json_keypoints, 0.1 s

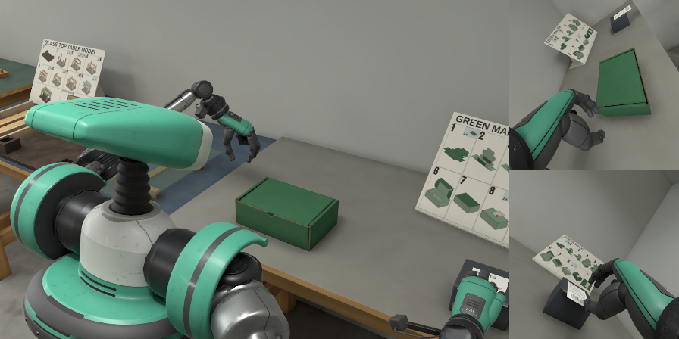R 444 -532 925, 79 -1 -61, 61 -1 79, 30, tips 15 24 124, 24 69 125, 6 69 125, -10 40 66, -21 39 59. L 639 164 957, -1 -1 -100, -44 90 0, 33, tips 15 -23 124, 24 -71 125, 6 -71 125, -10 -40 66, -21 -39 60. Base. Camera -417 -610 1629, 72 50 -48, 56 -83 -2
{"right": {"points": [348.9, -530.4, 998.8, 428.7, -531.7, 905.8, 459.0, -532.3, 945.0], "thumb": [14.6, 24.5, 124.1], "index": [23.7, 68.9, 125.2], "middle": [6.5, 69.1, 125.4], "ring": [-9.9, 40.2, 66.1], "little": [-21.3, 39.0, 59.5]}, "left": {"points": [639.9, 165.4, 1076.6, 627.5, 188.4, 956.5, 651.1, 140.5, 956.8], "thumb": [15.1, -22.7, 124.2], "index": [23.6, -70.9, 125.2], "middle": [6.5, -71.1, 125.2], "ring": [-10.0, -40.1, 66.4], "little": [-21.2, -39.4, 60.0]}, "base": [0.0, 0.0, 0.000]}

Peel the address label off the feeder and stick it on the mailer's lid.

{"right": {"points": [328.3, -537.7, 962.0, 416.7, -539.3, 877.3, 443.1, -539.7, 919.4], "thumb": [14.8, 24.3, 124.1], "index": [23.8, 69.4, 125.5], "middle": [6.5, 69.2, 124.8], "little": [-21.1, 39.0, 59.5]}, "left": {"points": [640.3, 165.5, 1076.6, 627.8, 188.7, 956.5, 651.5, 140.7, 956.7], "thumb": [15.3, -23.0, 124.6], "index": [23.6, -71.0, 124.8], "middle": [6.4, -71.3, 125.2], "ring": [-10.0, -40.2, 67.0], "little": [-21.0, -39.5, 60.2]}, "base": [0.1, 0.0, 0.000]}
